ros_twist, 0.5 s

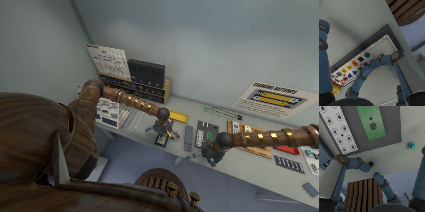R 398 -215 38, 0 0 -100, -87 -50 0, 16, tips 0 -18 162, 146 0 157, 0 18 163, -146 0 158. L 444 125 32, 0 0 -100, -99 -14 0, 0, tips 0 10 164, 130 0 169, 0 -10 164, -130 0 169. Base. Head 20 52. Camera 108 25 839, 58 21 -79, 34 -94 0

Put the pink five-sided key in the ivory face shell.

right_twist: {linear: {x: 0.000, y: 0.000, z: 0.000}, angular: {x: 0.00, y: 0.00, z: 0.00}}
right_gripper: {position: 0.016}
right_thumb: {thumb_x: 0.000, thumb_y: 0.000, thumb_z: 0.000}
right_index: {index_x: 0.000, index_y: 0.000, index_z: 0.000}
right_middle: {middle_x: 0.000, middle_y: 0.000, middle_z: 0.000}
right_ring: {ring_x: 0.000, ring_y: 0.000, ring_z: 0.000}
left_twist: {linear: {x: -0.002, y: -0.001, z: -0.007}, angular: {x: 0.00, y: 0.00, z: 0.00}}
left_gripper: {position: 0.000}
left_thumb: {thumb_x: 0.000, thumb_y: 0.000, thumb_z: 0.000}
left_index: {index_x: 0.000, index_y: 0.000, index_z: 0.000}
left_middle: {middle_x: 0.000, middle_y: 0.000, middle_z: 0.000}
left_ring: {ring_x: 0.000, ring_y: 0.000, ring_z: 0.000}
cmd_vel: {linear: {x: 0.000, y: 0.000}, angular: {z: 0.000}}
head: {pan: 0.00, tilt: 0.00}
